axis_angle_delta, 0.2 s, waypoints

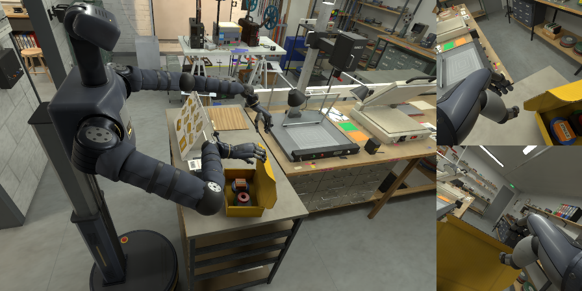R 631 -49 1163, 67 -3 -74, 73 -12 67, 39, tips 15 20 124, 21 74 125, 4 74 126, -12 74 121, -27 76 109. L 748 190 1135, -11 -44 -89, -99 10 8, 36, tips 15 -22 124, 21 -72 126, 4 -73 125, -13 -73 121, -28 -75 109. Base. Camera 261 -765 1860, 20 75 -63, 98 -20 8

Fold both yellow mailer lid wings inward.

right position: -0.2 -3.4 0.6; rotation: 0.49 0.85 0.21 7.0; gripper: 3.8; thumb: 0.0 0.0 0.0; index: 0.1 0.0 0.0; middle: 0.1 -0.1 0.0; ring: 0.0 0.0 0.0; little: 0.0 -0.1 0.0
left position: -0.1 -0.2 -0.1; gripper: 3.6; thumb: 0.0 0.0 0.0; index: 0.0 0.0 0.0; middle: 0.0 0.0 0.0; ring: 0.0 0.0 0.0; little: 0.0 0.0 0.0
base: 0.0 0.0 0.0
